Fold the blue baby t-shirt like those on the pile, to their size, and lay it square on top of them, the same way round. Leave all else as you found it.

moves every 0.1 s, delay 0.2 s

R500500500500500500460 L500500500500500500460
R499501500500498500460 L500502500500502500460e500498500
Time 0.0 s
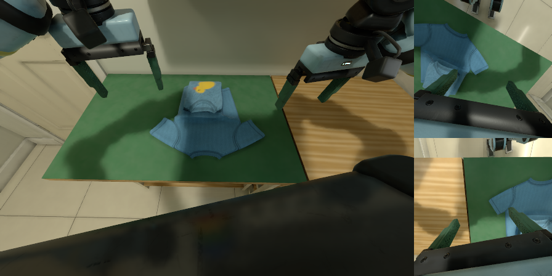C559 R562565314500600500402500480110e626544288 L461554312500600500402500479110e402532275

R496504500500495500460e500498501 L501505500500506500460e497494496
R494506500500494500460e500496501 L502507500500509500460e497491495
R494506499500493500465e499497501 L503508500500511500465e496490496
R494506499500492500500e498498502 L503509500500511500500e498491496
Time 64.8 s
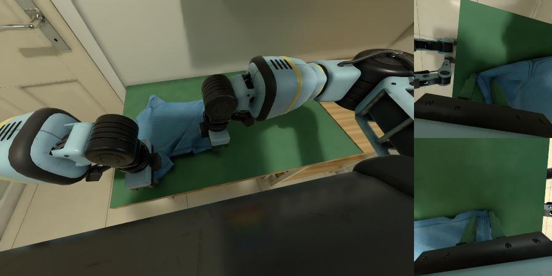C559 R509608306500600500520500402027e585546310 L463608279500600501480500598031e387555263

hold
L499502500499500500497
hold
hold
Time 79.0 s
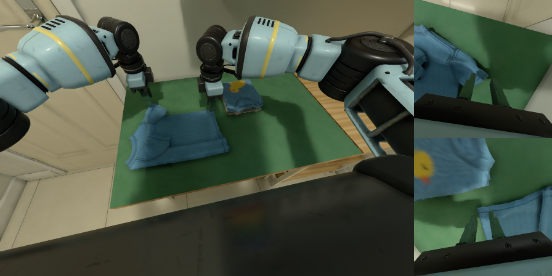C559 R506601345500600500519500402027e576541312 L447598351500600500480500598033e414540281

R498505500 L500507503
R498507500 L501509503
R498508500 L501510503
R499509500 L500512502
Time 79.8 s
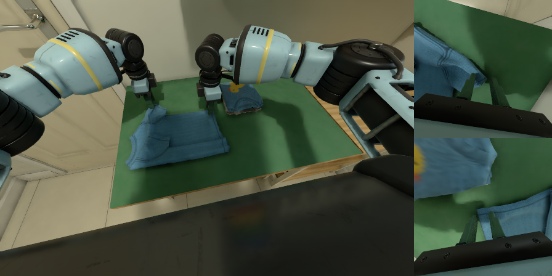C559 R505606346500600500519500402027e574544312 L447605353500600500480500598033e416543282

R500505500 L499508500
R500503500 L500505500
L500502500
hold
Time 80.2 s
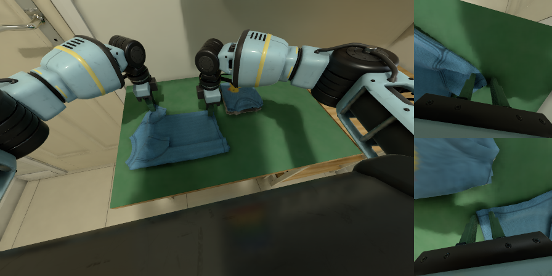C559 R505609346500600501519500402027e574545312 L447608353500600500480500598033e416546282

hold
R500502500500500500490 L500502500500500500488
R500502499
L500503500
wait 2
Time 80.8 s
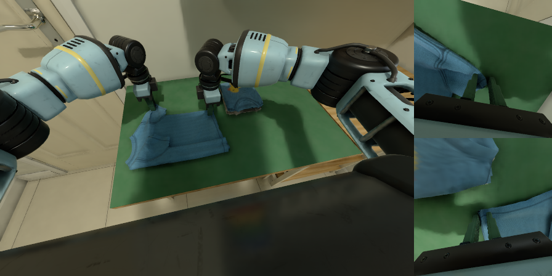C559 R505609345500600500519500402017e574545312 L447608353501600500480500598021e416546282

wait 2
R501502499500500500493 L500502500500500500490
hold
R501502500500500500497 L499502500
L499502501500500500497
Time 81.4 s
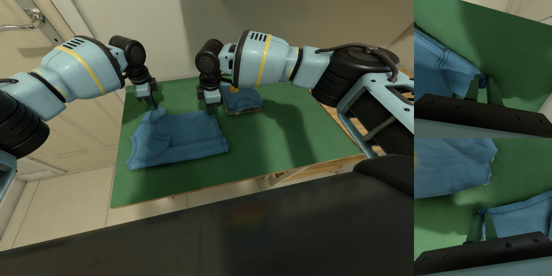C559 R505609345500600501519501402010e574545312 L447608352501600500480500598011e416546282

R500502500500500500506
hold
hold
R501502500499500500497
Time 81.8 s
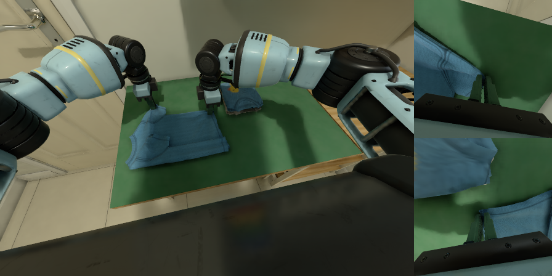C559 R505608345500600501519501402010e574545312 L447608352501600500480501598007e416546282

hold
R501502500500500500505 L499502500501500501505
hold
R500502500
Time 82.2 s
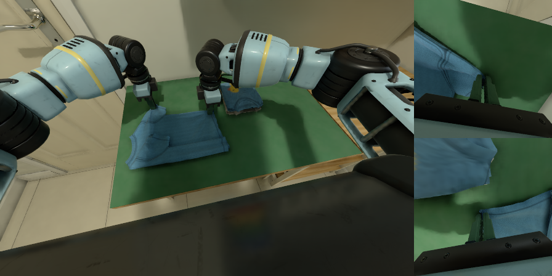C559 R505609345500600500519500402004e575545312 L447608352501600500480500598007e416546282

L500502500500500500497
hold
R501502500500500499495 L500502500500500500494
L500503500500500500495
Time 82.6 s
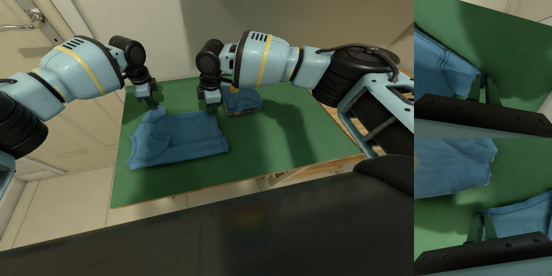C559 R505609345500600501519501402008e575545312 L447608352500600501480499598009e416546282

R501502500
hold
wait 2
R501502500500500500490
hold
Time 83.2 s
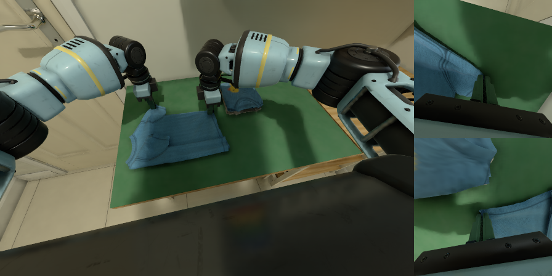C559 R505608345500600501520501402003e574545312 L447608352500600501480499598003e416546282

hold
R501499500501500500500 L500497498501499500500
R501496499502500500500e504494500 L501492497502499500500
R501495498503500501500e506493500 L501489496503500501500e490490497
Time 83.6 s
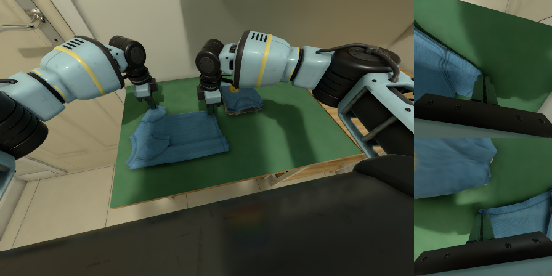C559 R505608345500600501520501402002e575545312 L447608352500600501480499598003e416546282

R501496498503500501500 L501488495503500501500
R501497498503500501500 L501487494503500500500
R500497498504500501500 L501488492503500500500
R500496497505500501500 L500487491503500501500
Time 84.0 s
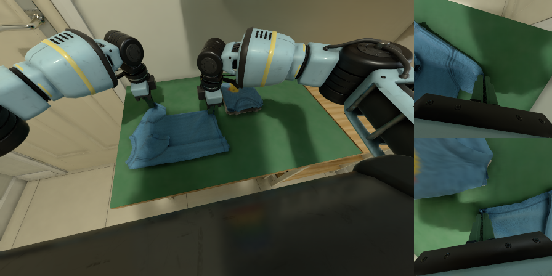C559 R506607344499600505520506402002e577543312 L447603350499600505480495598003e411542280

R501495496504500501500 L501487490504500501500
R501495497504500501500 L502486489504500501500
R501495497505500501500 L503486488504500501500
R501496496505500501500 L503488487504500501500
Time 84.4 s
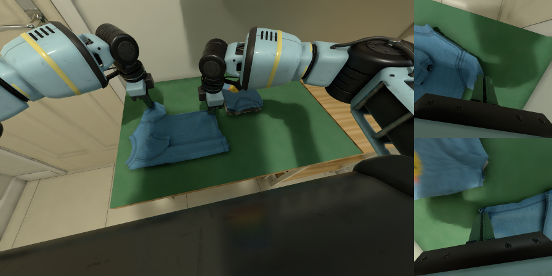C559 R506605343497599512519512403002e580542311 L448597346498599511480489597003e405539277

R501496495505500501500 L502490486504500501500
R501496495505500501500 L502489485504500500500e487489491
R501496495505500501500 L502489485504500500500e487491491
R502497495506500501500 L502491484504500501500e489493492
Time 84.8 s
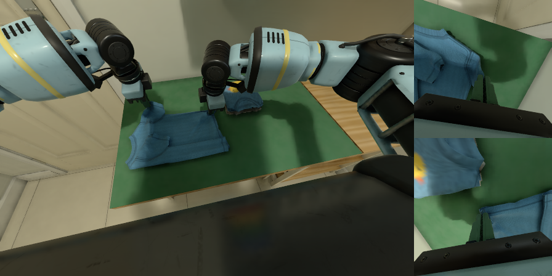C559 R506603341496598520519520404002e583541311 L449592340497598518480482596003e399536274

R502498495506500501500 L502494483504500501500
R501496495506500501500 L503493482505500501500
R501498494505500501500 L504496480505500501500
R501498494505500502500 L504497481505500501500
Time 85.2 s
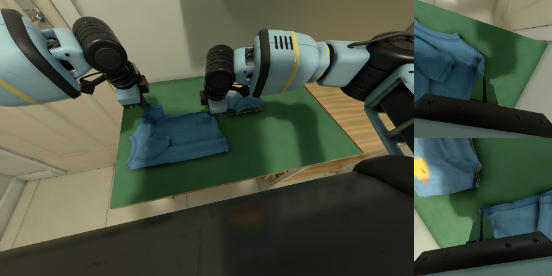C559 R507601338494596528519529406002e585540310 L450588332496597524480475595003e394533270

R501499493506500502500 L503498481505500501500
R501501493506500501500 L503500481505500501500
R502501495506500500500 L503502481505500501500
R502501495506500501500e504499499 L503503481504500501500
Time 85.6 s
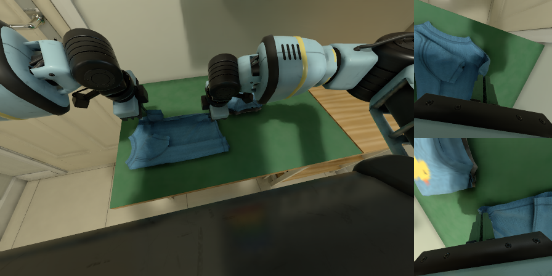C559 R507600336492593536518537409002e588540310 L451587324494594532481467592003e389532266

R501501494506500502500e503498499 L503504482504500501500
R501502494505500501500 L503506483504500501500
R502503495505500501500 L502508484504500501500
R502503495505500501500 L502510486504500501500
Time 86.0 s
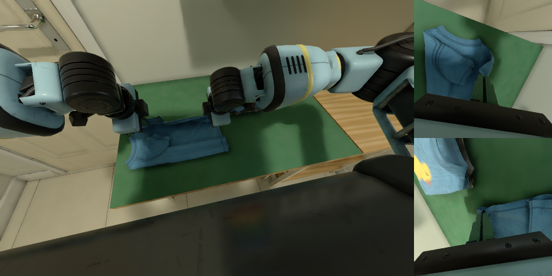C559 R508601333491589544517545413002e589540309 L453589316493592539481460590003e386533264

R502503495506500501500 L503510487505500501500
R501503496505500501500 L503510487505500501500
R501503496505500501500 L502510488504500501500e500503500
R501503497505500501500 L502510489504500501500
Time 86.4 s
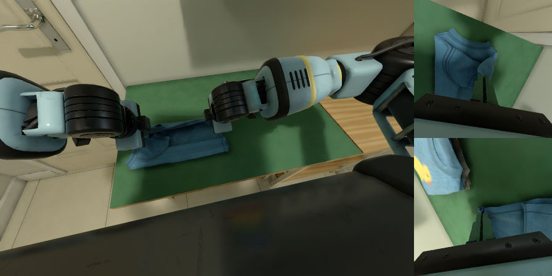C559 R509602331489585551516552416002e590541309 L454593309491589545482454587003e385535263

R501504498505500501500 L502511490504500501500
R500504498504500501500 L502512491503500501500
R499504498504500501500 L502511492503500501500
R500503498504500501500 L502509494504500501500
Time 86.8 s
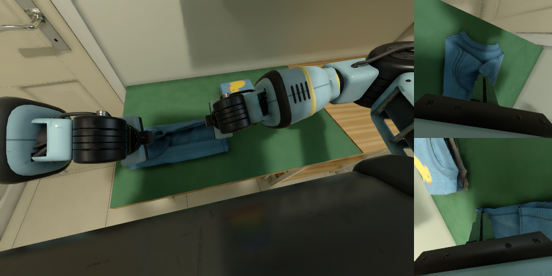C559 R509604330488581557516558420002e591543309 L455597305490586551482448584003e385538263

R500503497504500500500 L501509495503500501500
R500503498503500500500 L501509496503500501500
R500503499503500501500 L501508496
L500505497501500500500
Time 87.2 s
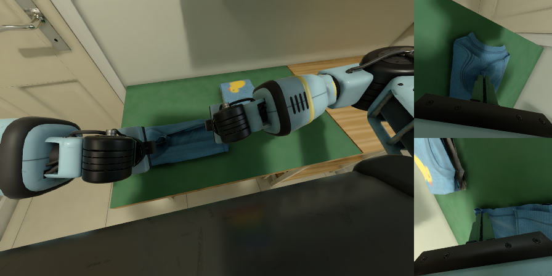C559 R509605329487578562515563424002e590545309 L455602302489583555483444581003e386541264

hold
R500500500
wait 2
R500501498 L501500499
R501501496 L501500497
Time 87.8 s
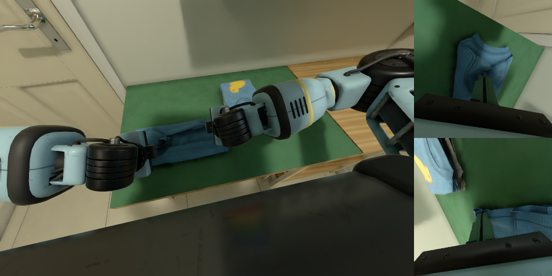C559 R509606329487576563515565425002e590546309 L455603301489582556483443580003e386543264

R501501495 L501501496
R501501496 L501501496
hold
L500500499
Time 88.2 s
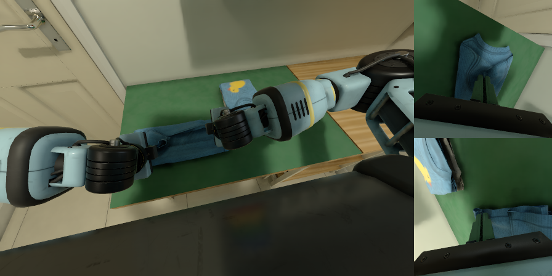C559 R509606327487576563514565425002e590546309 L456604300489582556483443580003e386544264

hold
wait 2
R500499499500500500514 L500499499500500500510
R500499498500500500510 L500498499
hold
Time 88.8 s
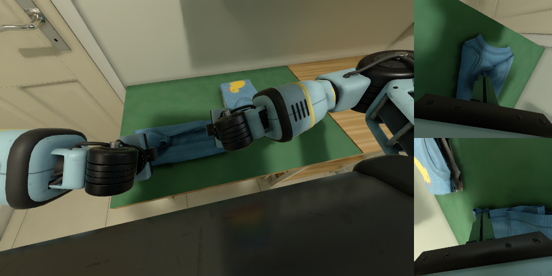C559 R510606327487576563515565425002e590546309 L456604299489582556483443580003e386544264

hold
hold
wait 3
R500498497499500499500 L501498497499500500500
R500496494 L502495494498500500500
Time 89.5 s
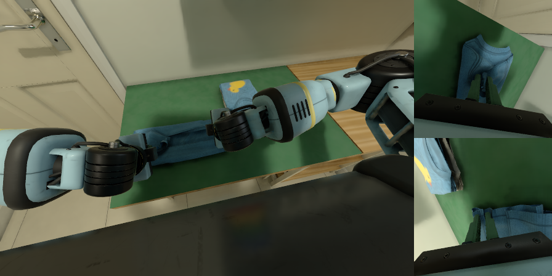C559 R509606326487576563514565425012e590546309 L456603299489582556483443580013e386544264

R501494492498500500500 L502493493497500499500
R503493492498500500500 L502492493497500499500
R503491493498500499500e502490501 L501491493497500499500
R501490493497500499500 L501490494496500499500e498489499
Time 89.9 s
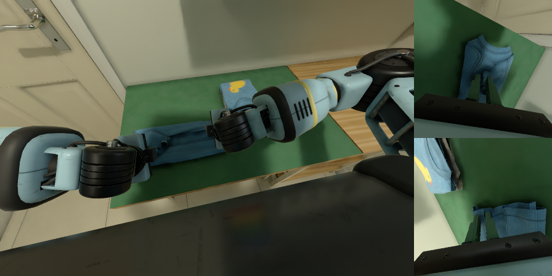C559 R510604324487577562515563424012e590545309 L457601297489584554483445582013e386542264

R501490494494500499500 L500489495493500499500
R503490494490500498500 L499488497491500499500
R505491494486500497500 L497490498489500498500
R505490495484500497500 L496490498488500497500
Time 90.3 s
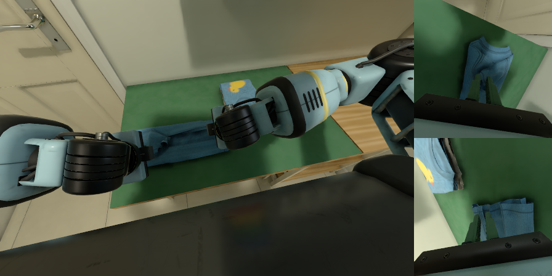C559 R511600321488581558516559421012e591541309 L457597294490587548482451585013e386538264

R505489495484500497500 L496489498488500497500
R506489496485500497500 L495489498489500498500
R506490497486500497500 L495490499490500498500
R506490498487500497500 L495491500490500498500
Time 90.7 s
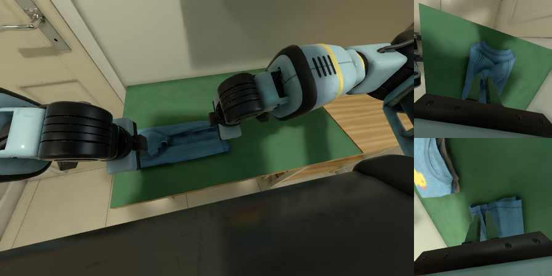C559 R513596318492592538518539410012e593537308 L455592293494594532481467593013e383534261

R505490499488500497500 L494492501491500498500
R504492499490500498500 L495493502493500498500
R502495499495500499500 L497496502496500499500
hold
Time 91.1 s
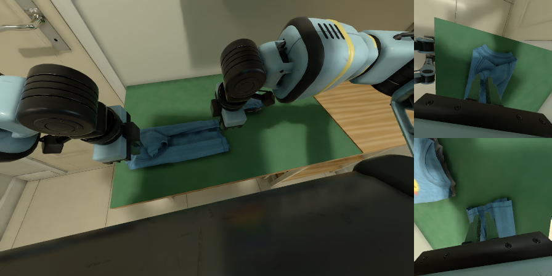C559 R515591317496598519519519404012e595535307 L453588293497598518480482596013e382532259

hold
hold
hold
Le500508501
Le501515502
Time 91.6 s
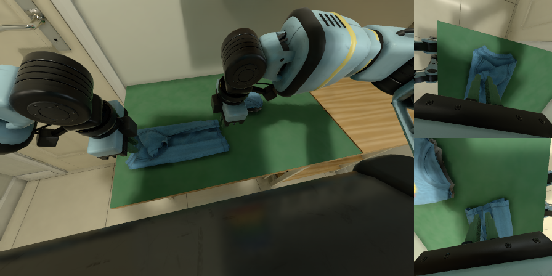C559 R516590317497599514519514403012e595534307 L452587294498599514480486597013e381532258

R500500499500501500526 L500500500500500500525e502513502
R501500498499504500500 L502500505499504500500e503502503
R502500495499507501500 L503501512498508501500
R502500494499510502500 L504501516498510501500
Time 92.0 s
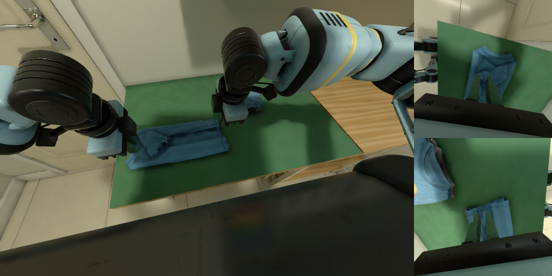C559 R516589317497599514519515403012e595534307 L452586294498599514480486597020e381536259

R502501494499512502500 L505500517498511500500
R502501494499513502500 L506499518498512500500
R502501493499513502500e502498499 L506500519498513500500
R502501492498514502500 L509501519498514500500
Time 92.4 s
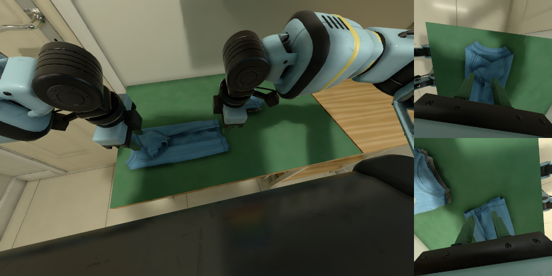C559 R517590314497599513504513401038e596535307 L454587300499599511494489599038e384536262

R502501493498515502500 L510500519498515501500
R502502493498515502500 L512499519498516501500
R502503493499516503500 L512499519498516500500
R502502493499516503500 L514500519498517500500
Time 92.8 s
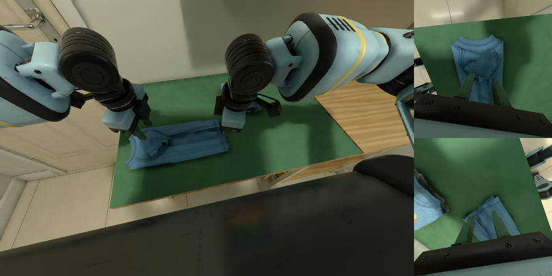C559 R518590311496599512483511402038e597535307 L458587308500600508516493598038e390537267

R502502493498517502500 L516501518497517501500e520497514
R501503494498517502500 L519501515497517501500
R500503495498517503500 L521500514498518501500
R500503495498518503500e502500499 L523500512498518500500
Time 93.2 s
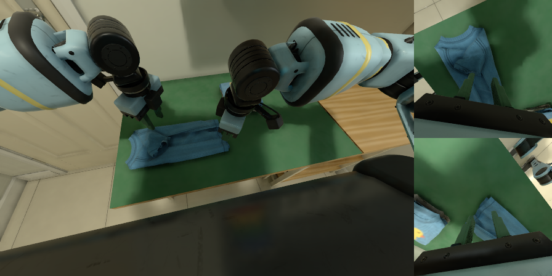C559 R518591308495599511458508409038e598536306 L464587316501600503541497591038e398536274

R500505495499518502500 L524501510497517500500
R500505496499517502500 L526502510497517500500
R500505496498517503500 L528503511497518499500
R500505497498517503500 L528505511497517499500
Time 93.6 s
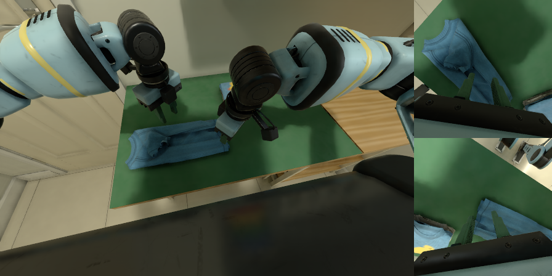C559 R519593306494599510435504424038e599537306 L474587321500600498564501577038e410536280

R499506497499516502500 L527508510498516499500
R499506498499515502500 L527508509498515499500
R500506498499515502500 L528508509498515499500e534501507
R500506498499514502500 L528508508498515500500
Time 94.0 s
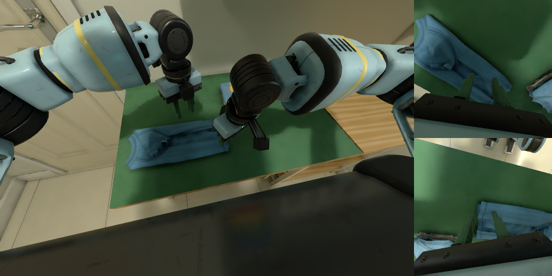C559 R518595304493599509418500443038e599539306 L486589326500600493582503558038e423538284

R499507498499514502500 L526508507498514500500
R499506499499513502500 L524510506498513500500
R500505499499511501500e500501500 L523512507499511500500
R500505499499511501500 L524515506500510501500
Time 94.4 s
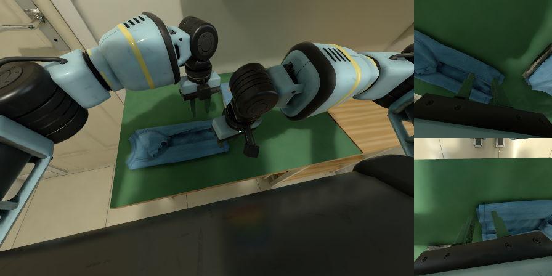C559 R518598304492599509407496463038e599542306 L498593330499599489593505538038e439540287

R499504499499510502500 L523517505500509501500
R499503499499506501500 L515511503500506501500
L504504501
hold
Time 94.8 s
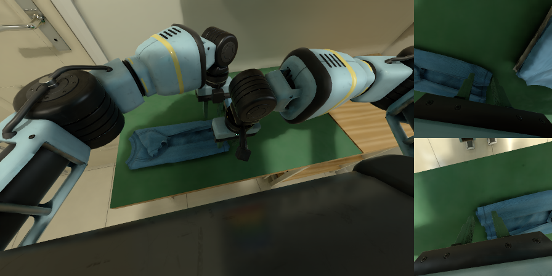C559 R518600303492599509402494479038e599543306 L508599332496599488597506522038e454543286

L499500501
hold
hold
R500502500 L501502499500500500495
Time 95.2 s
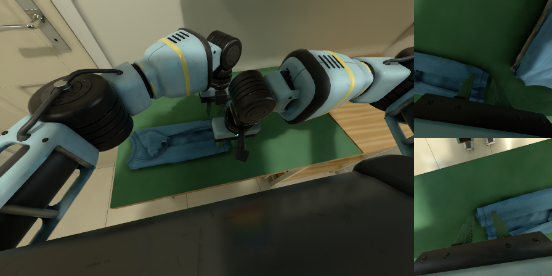C559 R518601303492599509402494481038e599543306 L509600332495599488598507520038e456543286

R500505500 L502504498
R501507500 L502506497
R501507500 L502507497
R500508500 L502509497
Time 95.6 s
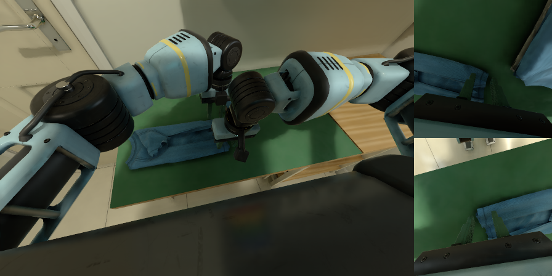C559 R518602303492599509402494481038e599544306 L510601332495599488598507520033e457544286

R499510501 L502510498
R499509501 L501510499
R499508501 L500508500
R499507500 L500507500
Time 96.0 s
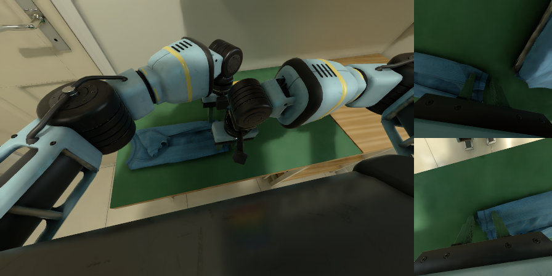C559 R518605303492599509402494481038e599546306 L511605331495599488598507520033e457546286

R499506500 L500507500
R500504501
hold
hold
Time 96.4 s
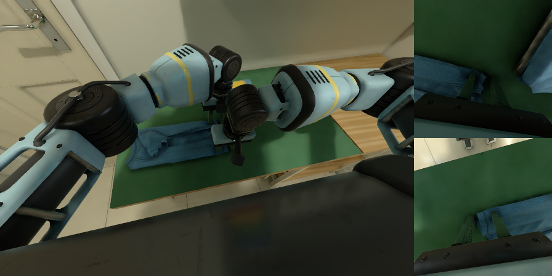C559 R517608303492599509402494481038e599548306 L511608331495599488598507520033e457548285

R498501500500500500490 L498502500500500500490
R496501499500500500490 L496501500
R496501499500500501490 L496501500
R499501500500500500497
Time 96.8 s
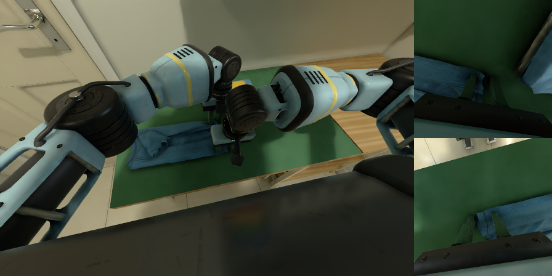C559 R517608303492599509402494481030e598548306 L510608331495599488598507520023e457548286

R500501500500500500500
hold
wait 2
R498501500500500500490 L497502499500500500490
R496501499 L495502499
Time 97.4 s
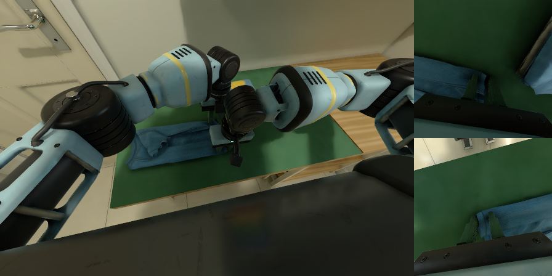C559 R516608303491599509402493481025e598548306 L510608331495599488598507520023e456548286

R497502499500500499497
R498502500
hold
hold
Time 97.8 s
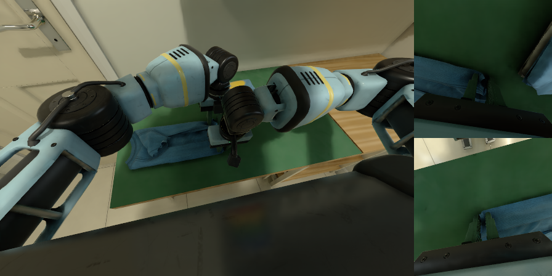C559 R515608303492599509402494480013e596548306 L509608331495599489598507520023e454548286

hold
hold
R500501500500500500505
R499501500500500500494 L500502500500500499493
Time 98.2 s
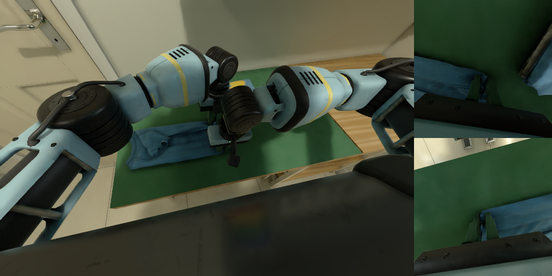C559 R515608303492599509402494480013e596548307 L508608331495599488598507520013e454548286

R497502500499500500491 L498501500500500499493
R496501499499500500492 L497502499
R498501500500500500495 L497502499
Re499497501
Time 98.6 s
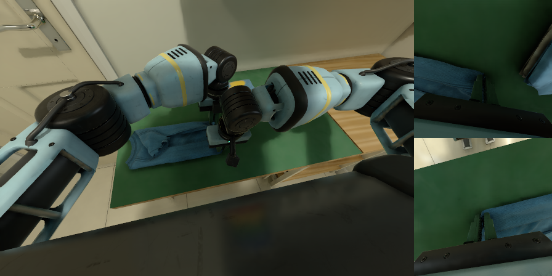C559 R514608303492599509402494480008e595548307 L508608331496599489598507520005e453548286

hold
hold
hold
hold
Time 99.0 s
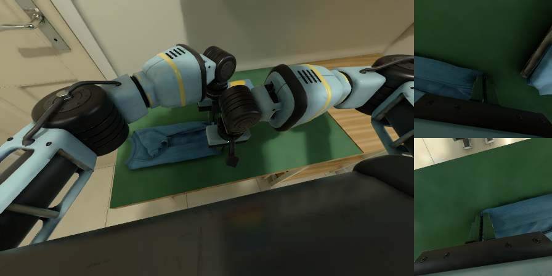C559 R514608303492599509402494480004e595547307 L507608330496599489598506520005e452548286

R499502500
Re501510499
Re501519497
R499501500e501518497 L499501500
R498497500e499509499 L497497500
R496492500 L495492500
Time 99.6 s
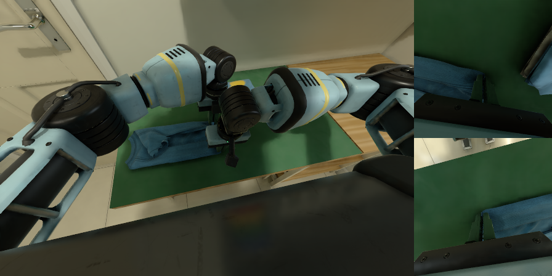C559 R514608303492599509402494480004e595551307 L507608330496599489598506520005e452548286

R494488499 L495488500
R493486498 L495487499
R493486499 L493486498
R492486499 L491485497
